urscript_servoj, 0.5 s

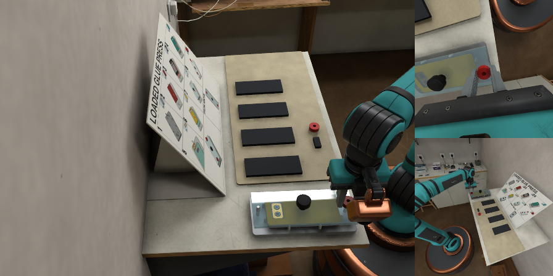R joints -60 -14 109 0 86 -50, 289 386 56, 0 0 -100, -94 -33 0, 26. Camera 380 974 832, 25 -64 -73, -95 -31 -5
servoj([-1.0392, -0.2493, 1.8962, -0.0039, 1.4938, -0.8655])
rq_move(194)

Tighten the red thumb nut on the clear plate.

servoj([-1.0379, -0.2490, 1.8963, -0.0010, 1.4951, 0.4001])
rq_move(213)
